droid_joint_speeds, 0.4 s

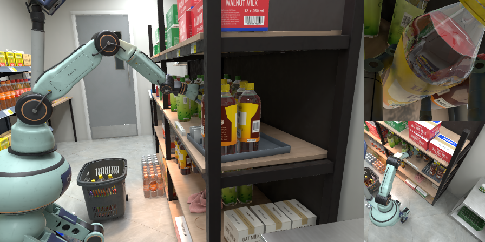R joints -18 36 85 44 -29 53, 760 161 1028, 95 -5 -31, -5 -100 0, 85, tips 0 -51 154, 39 29 150, -43 30 152. Torso joints 221. Base. Camera 293 -1009 1204, 24 94 -24, 97 -26 -4

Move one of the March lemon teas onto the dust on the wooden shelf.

[-0.24, -0.60, 0.98, -0.10, -0.40, 0.24, 0.51, 0.000, 0.000, 0.000, 0.000, 0.000, 0.000, 0.000, 0.000, 0.000, 0.000, 0.000, 0.000, 0.000]
